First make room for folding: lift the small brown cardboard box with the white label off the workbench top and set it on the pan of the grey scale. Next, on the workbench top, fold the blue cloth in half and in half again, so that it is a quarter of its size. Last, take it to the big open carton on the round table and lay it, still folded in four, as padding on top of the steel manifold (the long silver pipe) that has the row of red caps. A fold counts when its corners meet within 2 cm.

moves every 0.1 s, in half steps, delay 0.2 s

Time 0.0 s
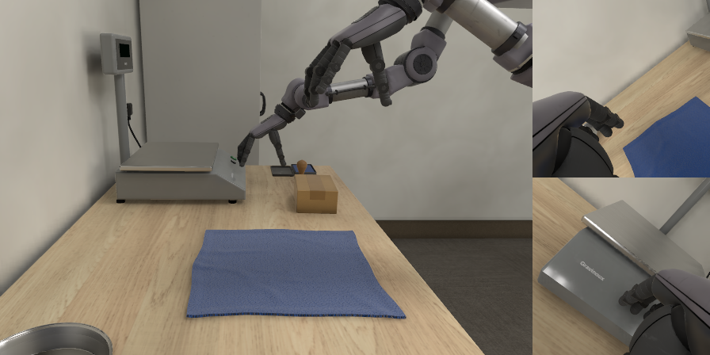C516 R497574544500600500400500495096t515488623i526605624m505606625r484606622l460602603e599507548 L530518417500600500600500505096t515512623i526395624m505394625r484394622l460398603e625509421

hold
R502502503
R506506515500504500500
R519514538502508499500
R532522566502512499500
R548530589502518499500
R563532610503522498500
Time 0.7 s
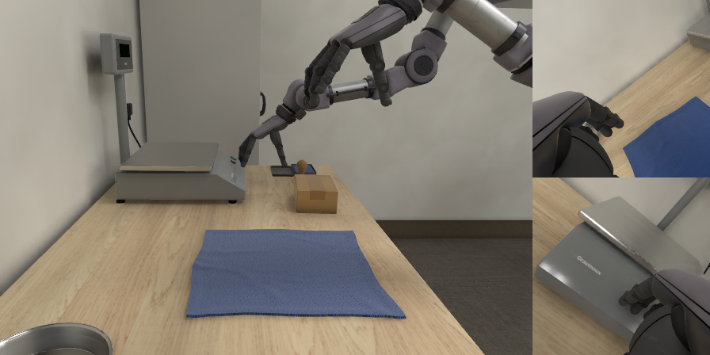C516 R498576547500600500400500497096t515488623i526605624m505606625r484606622l460602603e601508550 L530518417500600500600500505096t515512623i526395624m505394625r484394622l460398603e625509421

R579530628504524499500
R592524641506524501500
R605514649508524501500
R612500648510524503500
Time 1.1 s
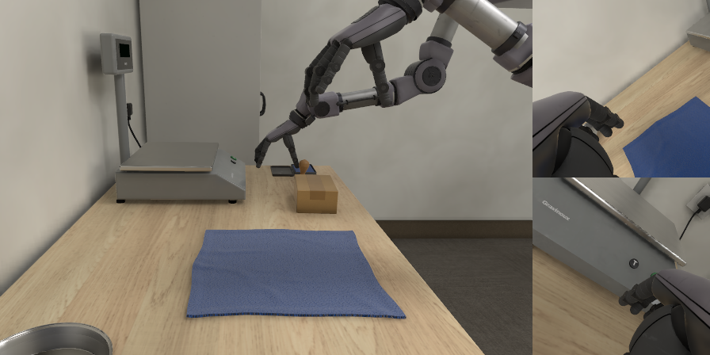C516 R510581569501600502401501511096t515488623i526605624m505606625r484606622l460602603e612515560 L530518417500600500600500505096t515512623i526395624m505394625r484394622l460398603e625509421

R615482636510520503500
R617468622508516504500
R615452606508512504500
R610442585506508505500
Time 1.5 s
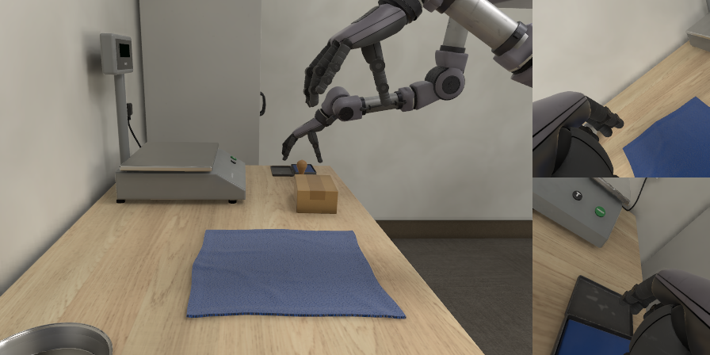C516 R533582598500600507404498527096t515488623i526605624m505606625r484606622l460602603e635518579 L530518417500600500600500505096t515512623i526395624m505394625r484394622l460398603e625509421

R599434558505502504500
R588432534501498502500
R581430511498494501500
R572432493494492499500
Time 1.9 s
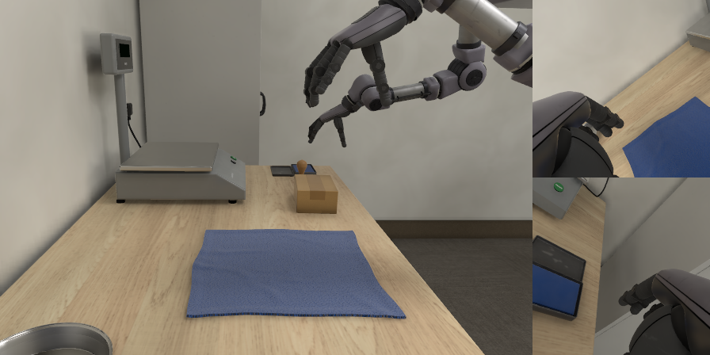C516 R555570616497599512406493532096t515488623i526605624m505606625r484606622l460602603e660510599 L530518417500600500600500505096t515512623i526395624m505394625r484394622l460398603e625509421

R565438476493490498500
R556446468490490497500
R551454464489490496500
R541462464488492494500
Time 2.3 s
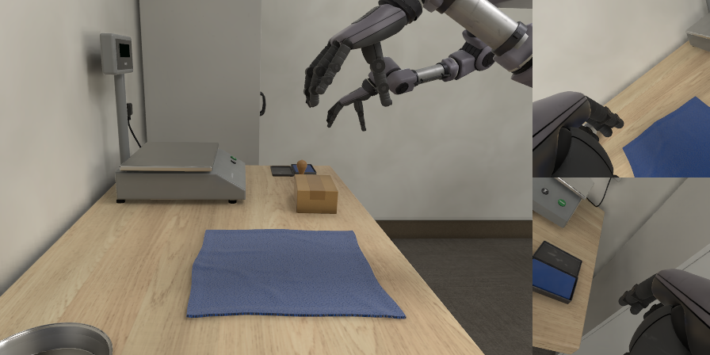C516 R570556615496600509404494528096t515488623i526605624m505606625r484606622l460602603e675494616 L530518417500600500600500505096t515512623i526395624m505394625r484394622l460398603e625509421

R531470469491492494500
R522480476494494495500
R514488485
R505496494497500500500
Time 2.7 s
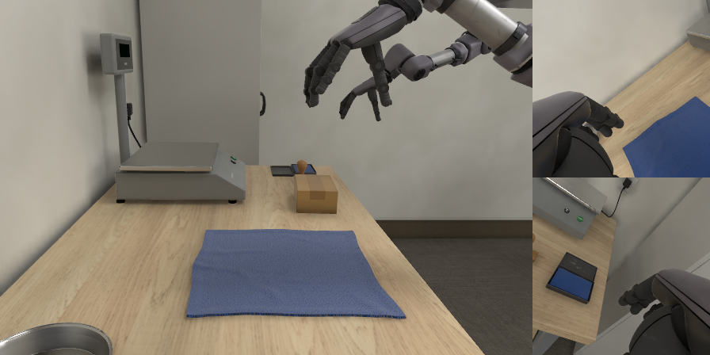C516 R579548608499600502402498522096t515488623i526605624m505606625r484606622l460602603e680481625 L530518417500600500600500505096t515512623i526395624m505394625r484394622l460398603e625509421

hold
hold
hold
hold
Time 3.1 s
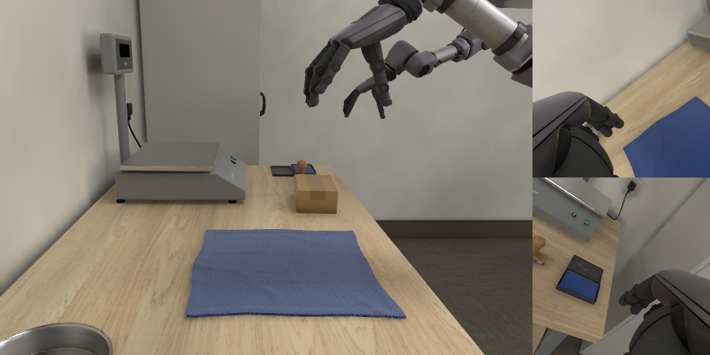C516 R581547606500600500402500521096t515488623i526605624m505606625r484606622l460602603e681478627 L530518417500600500600500505096t515512623i526395624m505394625r484394622l460398603e625509421

R498506501e497506502 L500506500e500506500
R498516501e497516502 L500516500e500516500
R500520500e498520501 L500522500e500522500
R502514499e498514501 L500514500e500516500
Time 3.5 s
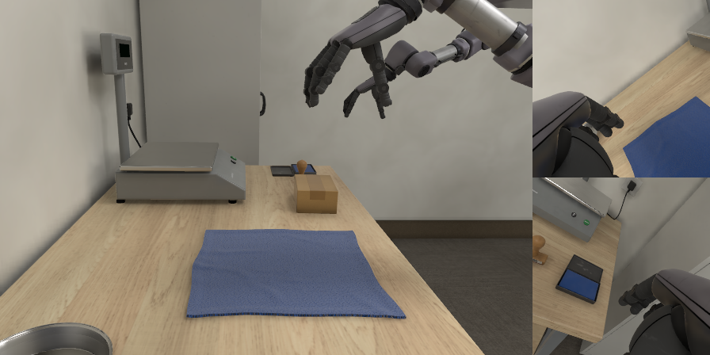C516 R581547606500600500402500521096t515488623i526605624m505606625r484606622l460602603e680479627 L530518417500600500600500505096t515512623i526395624m505394625r484394622l460398603e625509421

Re500504500 L500504500
hold
hold
hold
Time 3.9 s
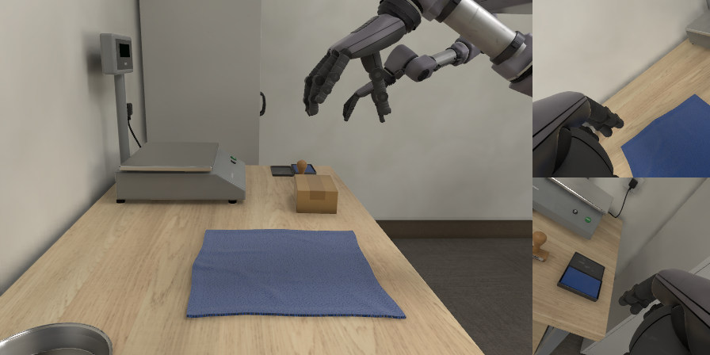C516 R581550606500600500402500521096t515488623i526605624m505606625r484606622l460602603e680482628 L530521417500600500600500505096t515512623i526395624m505394625r484394622l460398603e625512421

B501501500
B504507502
B510516505
B516526509
B522535512
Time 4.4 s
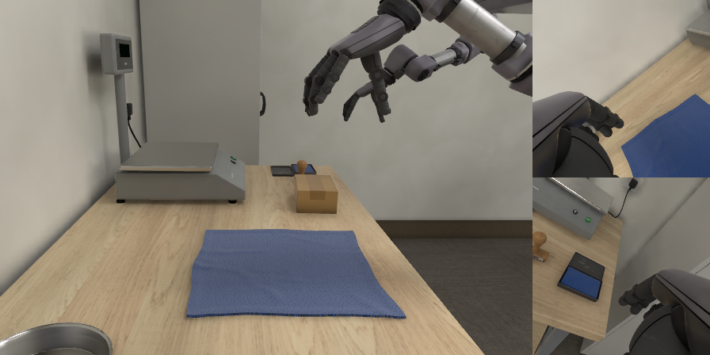C516 R581550605500600500402500521096t515488623i526605624m505606625r484606622l460602603e680482627 L530521416500600500600500506096t515512623i526395624m505394625r484394622l460398603e625512420

B527544515
B531550517
B533555518
B536558519
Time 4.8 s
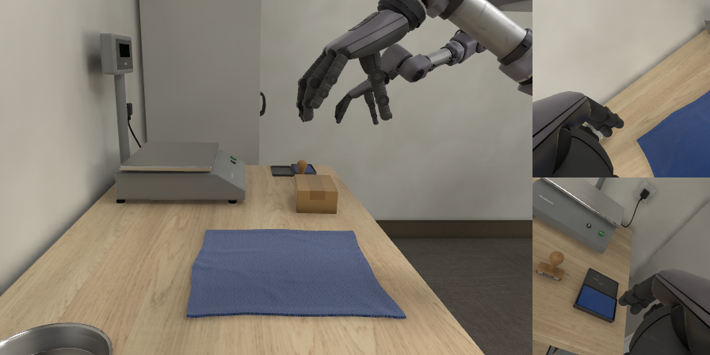C516 R570550589500600500402500517096t515488623i526605624m505606625r484606622l460602603e669481614 L526521399500600500600500509096t515512623i526395624m505394625r484394622l460398603e620512406

B537560520
B537560520
B535559520
R501500502 B534556519
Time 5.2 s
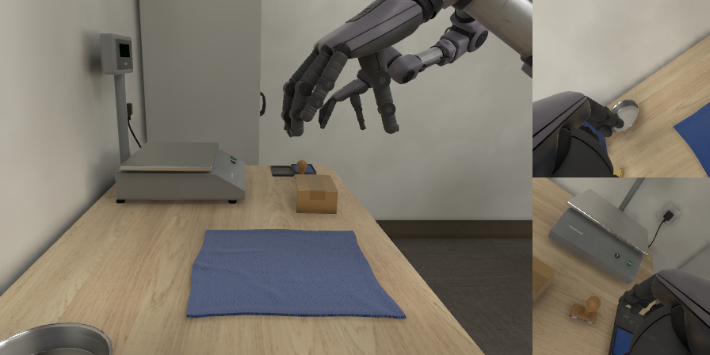C516 R553550560500600500401500512096t515488623i526605624m505606625r484606622l460602603e650482590 L519521367500600500599500514096t515512623i526395624m505394625r484394622l460398603e614512380

B531551517
B528545515
B523537512
B518528510
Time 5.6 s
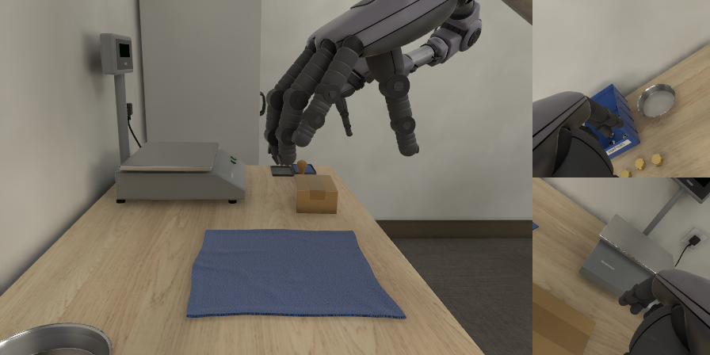C516 R538550531500600500400500507096t515488623i526605624m505606625r484606622l460602603e634482566 L515521337500600500598500519096t515512623i526395624m505394625r484394622l460398603e608512354

B512518506
B505509503
hold
hold
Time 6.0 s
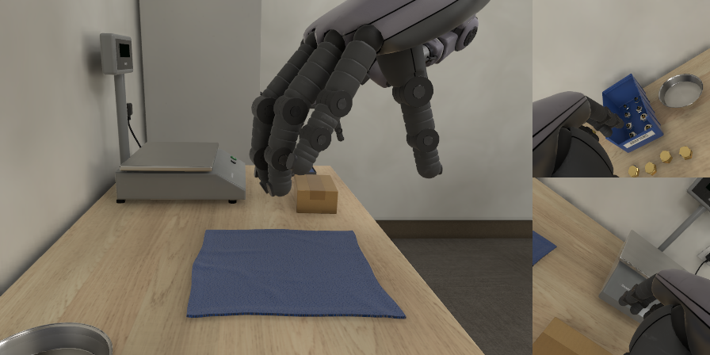C516 R531550514500600500400500504096t515488623i526605624m505606625r484606622l460602603e625482553 L513521320500600500597500522096t515512623i526395624m505394625r484394622l460398603e606512340

hold
hold
hold
hold
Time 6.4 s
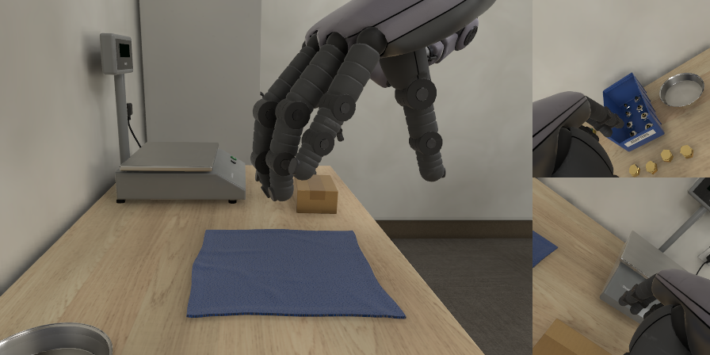C516 R531550514500600500400500504096t515488623i526605624m505606625r484606622l460602603e625482552 L513521319500600500597500522096t515512623i526395624m505394625r484394622l460398603e606512340

Ri500501500
Rt500495498i501507497m500504498r500501499
Rt500485493i502519489m500513493r499508496l499504498
Rt500479488i503523484m500521486r498517490l497511492
Rt500480487i503523482m500520484r498523484l496518484
Ri501511489m500512490r498516487l496519481
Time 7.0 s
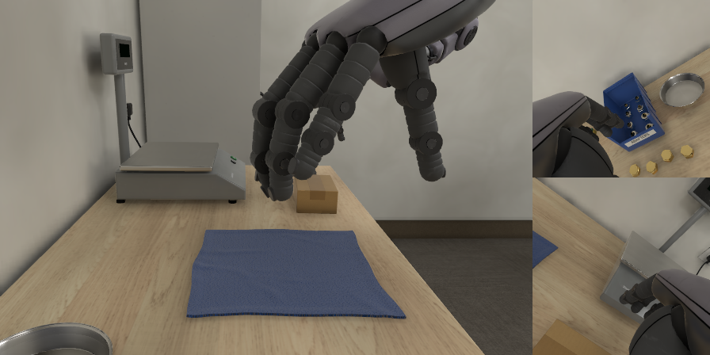C516 R531550514500600500400500504096t515483621i527611622m505611623r484608620l460603603e625482552 L513521319500600500597500522096t515512623i526395624m505394625r484394622l460398603e606512340

Ri501505494m500508493
Rt500496496i500501498r499505495
Rl499504494
Ri500500499l499503496
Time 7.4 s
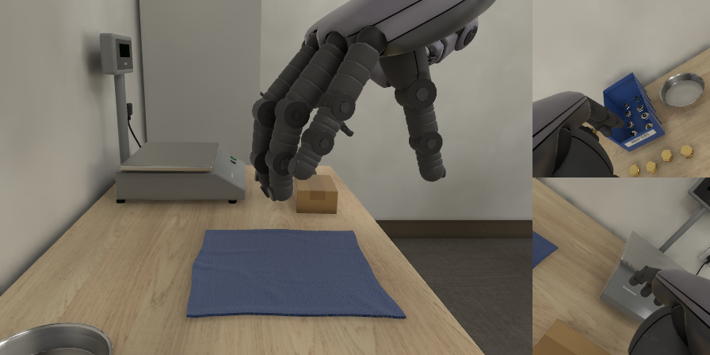C516 R531550514500600500400500504096t515464609i529632606m505631608r481630605l456621587e625482552 L513521319500600500597500522096t515512623i526395624m505394625r484394622l460398603e606512340

Rl499503496
R500508500t500499499i500497503m500497502r500497503l501497504
R504538499t500503501i499493506m500493505r501493506
R509572498500498500500t500506504i499490509m500490508r501490508l501495506
